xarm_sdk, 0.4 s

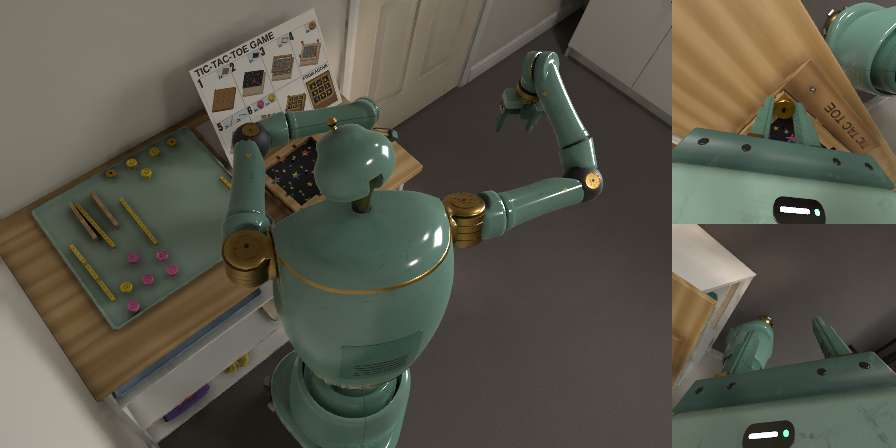R 405 -510 204, 0 0 -100, -17 -99 0, 75. L 462 -101 63, 0 0 -100, -88 47 0, 28. Base. Camera -499 257 1386, 50 -17 -85, -23 -97 5
right.set_servo_cartesian([404.7, -509.5, 203.6, -180.0, -0.2, -9.8])
right.set_gripper_position(582)
left.set_servo_cartesian([461.8, -101.3, 63.5, 179.8, -0.1, -117.8])
left.set_gripper_position(213)
base.move(0.0, 0.0, 0.0)

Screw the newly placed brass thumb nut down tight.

right.set_servo_cartesian([404.8, -509.4, 203.6, -180.0, -0.2, -9.8])
left.set_servo_cartesian([460.9, -101.4, 63.8, 179.9, 0.0, -117.9])
left.set_gripper_position(167)
base.move(0.0, 0.1, 0.0)
